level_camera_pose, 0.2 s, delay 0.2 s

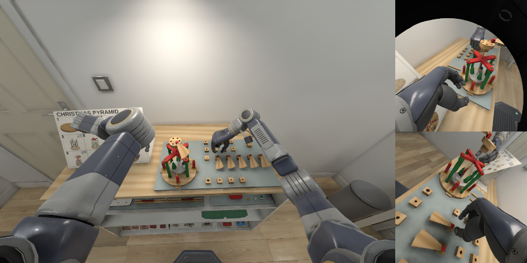R 109 537 441, 0 100 0, -100 0 -4, 10, tips 15 29 124, 15 65 126, 6 44 75, -10 40 66, -21 39 60. L -252 468 380, 44 79 -43, -70 0 -71, 28, tips 15 -25 125, 24 -69 125, 7 -68 126, -10 -40 66, -22 -39 60. Base. Camera 620, 0 67 74, 100 0 0
R527634360500600500400500496010t500500500i500500500m500500500r500500500l500500500 L437617345544579457430500429028t500500500i500500500m500500500r500500500l500500500 B500500500

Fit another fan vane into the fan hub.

R528641360500600500400500496010r500500499 Ll500500499
